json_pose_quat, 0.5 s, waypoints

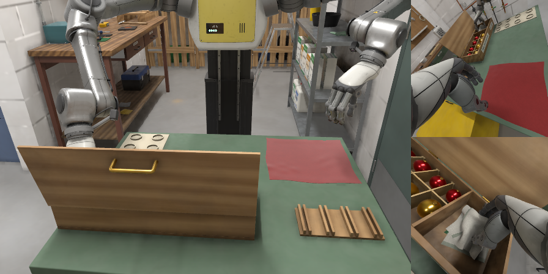R 817 -276 49, -3 10 -99, 97 25 0, 38, tips 14 23 134, 25 77 135, 7 77 135, -11 75 131. L 557 346 163, 0 0 -100, -62 78 0, 50, tips 13 -18 134, 25 -83 135, 6 -84 135, -11 -85 132. Base. Camera 1416 73 539, -88 -12 -47, -11 99 -3
{"right": {"position": [0.817, -0.276, 0.049], "rotation": [0.042, -0.611, -0.790, -0.030], "gripper": 0.038, "thumb": [0.014, 0.023, 0.134], "index": [0.025, 0.077, 0.135], "middle": [0.007, 0.077, 0.135], "ring": [-0.011, 0.075, 0.131]}, "left": {"position": [0.557, 0.346, 0.163], "rotation": [0.001, 0.330, -0.944, 0.001], "gripper": 0.050, "thumb": [0.013, -0.018, 0.134], "index": [0.025, -0.083, 0.135], "middle": [0.006, -0.084, 0.135], "ring": [-0.011, -0.085, 0.132]}, "base": [0.000, 0.000, 0.000]}

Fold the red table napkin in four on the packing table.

{"right": {"position": [0.791, -0.276, 0.128], "rotation": [0.040, -0.612, -0.789, -0.030], "gripper": 0.036, "thumb": [0.014, 0.024, 0.134], "index": [0.025, 0.076, 0.135], "middle": [0.006, 0.077, 0.135], "ring": [-0.011, 0.077, 0.131]}, "left": {"thumb": [0.013, -0.017, 0.134], "middle": [0.006, -0.085, 0.135], "ring": [-0.011, -0.084, 0.132]}}
